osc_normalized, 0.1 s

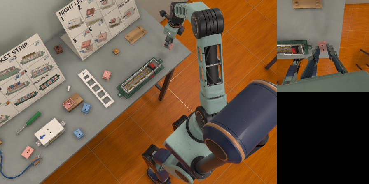R 456 -257 86, 0 0 -100, 23 -97 0, 29. Base. Camera 26 489 1467, 23 -29 -93, -69 -72 6

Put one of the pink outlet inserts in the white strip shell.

[-0.011, 0.107, 0.011, -0.001, 0.001, -0.031, 0.69, 0.000, 0.000, 0.000]
